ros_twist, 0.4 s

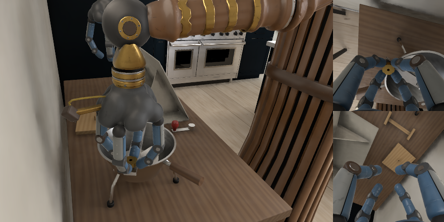R 620 -302 278, 0 0 -100, 95 -32 0, 50, tips 0 -35 179, 34 0 179, 0 35 179, -34 0 179. L 706 140 164, -1 -1 -100, 79 -61 0, 24, tips 0 22 178, 22 0 178, 0 -22 178, -22 0 178. Camera 841 539 508, -42 -78 -47, -89 45 6

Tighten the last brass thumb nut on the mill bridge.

right_twist: {linear: {x: 0.000, y: 0.000, z: 0.000}, angular: {x: 0.00, y: 0.00, z: 0.00}}
right_gripper: {position: 0.050}
right_thumb: {thumb_x: 0.000, thumb_y: 0.000, thumb_z: 0.000}
right_index: {index_x: 0.000, index_y: 0.000, index_z: 0.000}
right_middle: {middle_x: 0.000, middle_y: 0.000, middle_z: 0.000}
right_ring: {ring_x: 0.000, ring_y: 0.000, ring_z: 0.000}
left_twist: {linear: {x: 0.001, y: 0.000, z: 0.000}, angular: {x: 0.00, y: -0.02, z: -0.39}}
left_gripper: {position: 0.006}
left_thumb: {thumb_x: 0.000, thumb_y: -0.025, thumb_z: -0.013}
left_index: {index_x: -0.036, index_y: -0.001, index_z: -0.022}
left_middle: {middle_x: 0.000, middle_y: 0.036, middle_z: -0.022}
left_ring: {ring_x: 0.035, ring_y: 0.000, ring_z: -0.022}
